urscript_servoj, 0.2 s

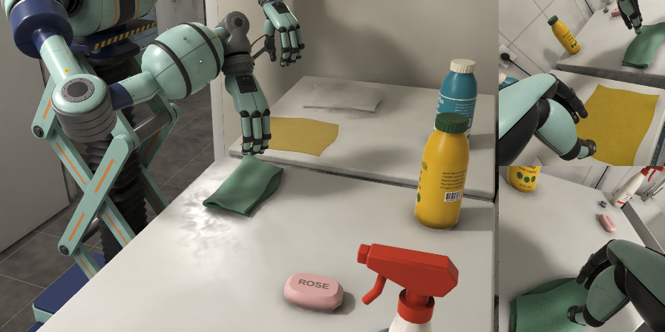R joints 57 37 -58 111 35 -117 98, 534 -209 96, -7 6 -100, 67 -74 -9, 34, tips 15 22 124, 21 71 125, 4 71 125, -13 72 122. L joints 77 53 -73 130 64 -72 42, 466 121 170, -1 0 -100, -82 57 1, 34, tips 15 -23 125, 21 -71 125, 4 -71 125, -13 -72 121. Torso joints 421. Camera 898 -1069 526, -35 81 -46, 92 39 -2
servoj([0.9958, 0.6389, -1.0093, 1.9458, 0.6126, -2.0464, 1.7128]) # right
rq_move(165) # right
set_thumb([0.015, 0.022, 0.124]) # right
set_index([0.021, 0.071, 0.125]) # right
set_middle([0.004, 0.071, 0.125]) # right
set_ring([-0.013, 0.072, 0.122]) # right
servoj([1.3373, 0.9231, -1.2688, 2.2606, 1.1116, -1.2523, 0.7364]) # left
rq_move(166) # left
set_thumb([0.015, -0.023, 0.125]) # left
set_index([0.021, -0.071, 0.125]) # left
set_middle([0.004, -0.071, 0.125]) # left
set_ring([-0.013, -0.072, 0.121]) # left
set_torso([0.421])

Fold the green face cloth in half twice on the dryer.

servoj([1.1499, 0.6247, -1.2128, 1.8917, 0.7624, -2.0480, 1.9931]) # right
servoj([1.3342, 0.9310, -1.2656, 2.2616, 1.1170, -1.2411, 0.7275]) # left
rq_move(165) # left
set_thumb([0.015, -0.022, 0.124]) # left
